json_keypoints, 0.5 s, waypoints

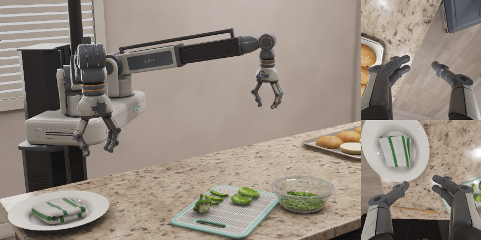R 312 -672 1106, -1 1 -100, 64 77 1, 47, tips 0 -32 146, 12 31 147, -12 31 147. L 689 132 1064, 0 0 -100, -93 38 0, 44, tips 0 31 145, 12 -30 146, -12 -30 147. Camera 857 -1912 1503, -24 94 -24, 97 24 -3
{"right": {"points": [312.9, -673.1, 1226.0, 290.9, -697.3, 1105.8, 333.5, -645.9, 1106.1], "thumb": [0.0, -32.5, 145.6], "index": [11.5, 31.4, 146.7], "middle": [-11.5, 31.4, 146.7]}, "left": {"points": [688.6, 131.7, 1183.6, 659.3, 143.8, 1063.6, 718.2, 119.8, 1063.7], "thumb": [0.0, 30.7, 145.1], "index": [11.5, -29.7, 146.3], "middle": [-11.5, -30.2, 146.5]}}

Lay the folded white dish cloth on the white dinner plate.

{"done": true}
